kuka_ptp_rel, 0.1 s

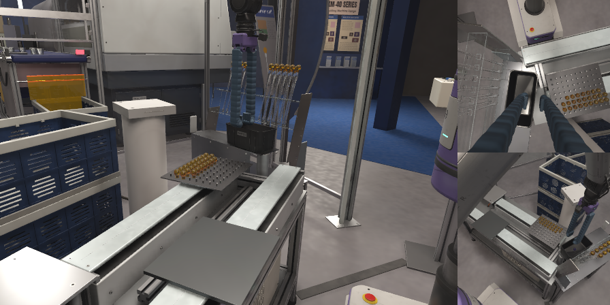R joints 14 54 94 -1 32 6, 757 -190 252, -1 0 -100, 35 94 -1, 38. Torso joints 209. Camera 307 913 507, 40 -86 -31, -91 -42 2

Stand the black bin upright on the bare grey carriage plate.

PTP_REL {A1 0.04, A2 0.64, A3 -0.09, A4 0.03, A5 -0.52, A6 -0.06}
